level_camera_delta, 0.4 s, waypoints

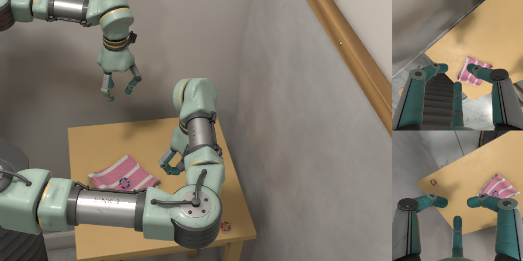R 53 1011 869, 0 100 0, -72 0 69, 40, tips 0 -28 132, 24 14 133, -24 14 133. L -143 997 1133, -1 100 0, 99 1 10, 42, tips 0 29 147, 25 -15 146, -25 -14 147. Camera 1204, 5 71 71, 100 -7 0

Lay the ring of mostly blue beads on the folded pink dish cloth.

R510493494500499500501t500500500i500500500m500499500 L500500501500500500501t500500501i500500500m500500500
